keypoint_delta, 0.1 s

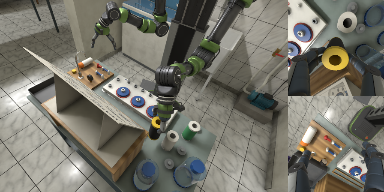R -206 547 880, 0 100 0, 99 0 12, 126, tips 0 -75 145, 12 74 146, -12 74 146. L 132 559 320, -1 100 0, 7 0 -100, 50, tips 0 34 145, 12 -33 147, -12 -34 147. Base. Camera 750, 9 76 65, 99 -12 0

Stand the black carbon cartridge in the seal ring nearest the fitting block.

R500500500t500500500i500500500m500500500 L483491557499500517501499488t500477494i500520495m500520495 B500500500
